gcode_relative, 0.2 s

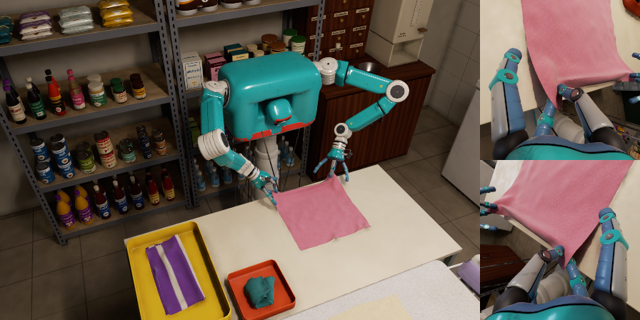R 306 -93 47, 35 63 -69, -29 -63 -72, 0, tips 0 1 123, 76 0 122, 0 9 126, -83 0 119. L 309 189 47, 50 -50 -71, 50 -50 71, 0, tips 0 2 124, 75 0 122, 0 -7 128, -76 0 122. Base. Camera 1444 -677 1307, -72 26 -64, 36 93 -2

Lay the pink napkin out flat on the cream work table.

T1 G91 G1 X4.3 Y0.0 Z-4.4
T2 G91 G1 X4.0 Y0.4 Z-3.0
